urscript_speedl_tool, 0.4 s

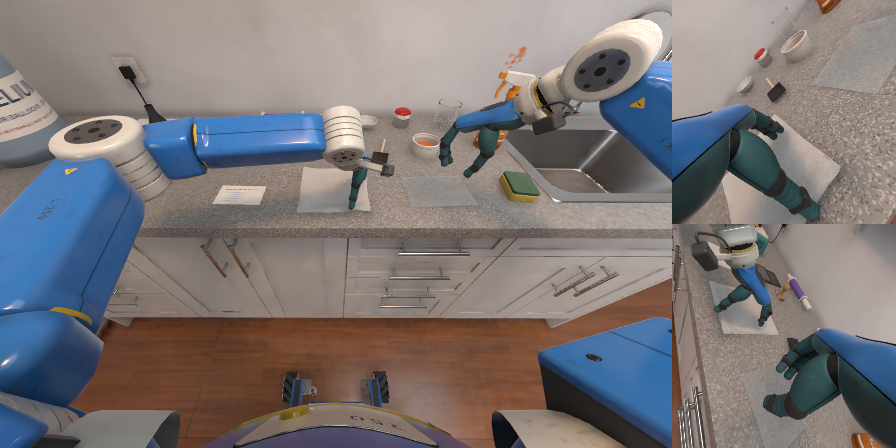R 252 270 398, 0 100 0, -59 0 80, 35, tips 15 22 124, 21 71 125, 4 72 125. L 54 378 449, 1 100 1, -27 1 -96, 96, tips 15 12 123, 21 -106 124, 4 -106 125. Base. Head 0 49. Camera 1326, 0 75 66, 100 0 0

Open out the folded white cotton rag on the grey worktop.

speedl(in_tool([0.000, 0.000, 0.000, 0.00, 0.00, 0.00]), a=5) # right
rq_move(164) # right
set_thumb([0.000, 0.000, 0.000]) # right
set_index([0.000, 0.000, 0.000]) # right
set_middle([0.000, 0.000, 0.000]) # right
speedl(in_tool([-0.041, -0.017, -0.005, 0.01, -0.02, -0.65]), a=5) # left
rq_move(0) # left
set_thumb([0.000, 0.000, 0.000]) # left
set_index([0.000, 0.000, 0.000]) # left
set_middle([0.000, 0.000, 0.000]) # left
set_base([0.000, 0.000, 0.000])
set_head([0.00, 0.00])
